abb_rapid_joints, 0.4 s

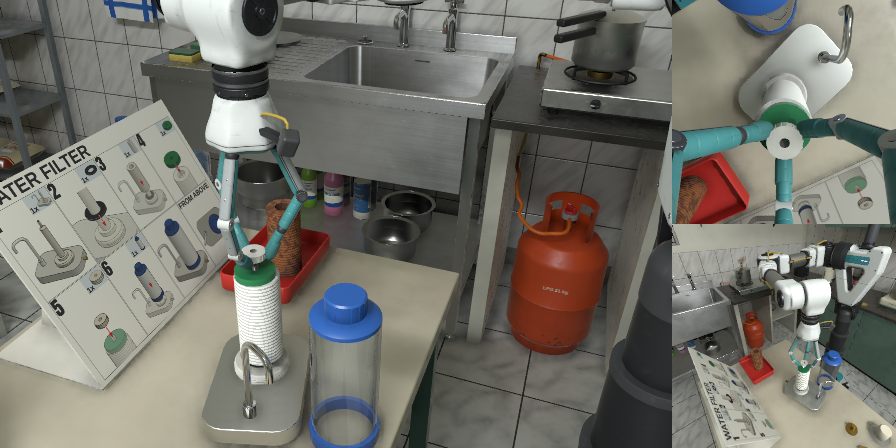R joints 87 11 -89 79 -93 90 -140, 511 96 211, 0 -1 -100, 88 47 0, 23, tips 0 -17 199, 16 9 199, -16 9 199. Torso joints 495. Camera 229 685 618, 25 -83 -49, -96 -29 0
MoveAbsJ [87.4,10.8,-89.2,78.7,-93.0,90.0,-140.0], vmax, fine, tool0;
g_MoveTo 23.0;
Set_thumb [0.0,-16.9,199.3];
Set_index [16.2,9.3,198.8];
Set_middle [-15.9,8.9,198.7];
Set_torso [495.2];

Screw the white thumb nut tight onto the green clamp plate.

MoveAbsJ [87.1,10.7,-89.4,78.6,-93.3,89.7,-140.0], vmax, fine, tool0;
g_MoveTo 8.1;
Set_thumb [0.0,-0.2,193.9];
Set_index [-2.9,-4.9,190.9];
Set_middle [1.5,-4.4,191.7];
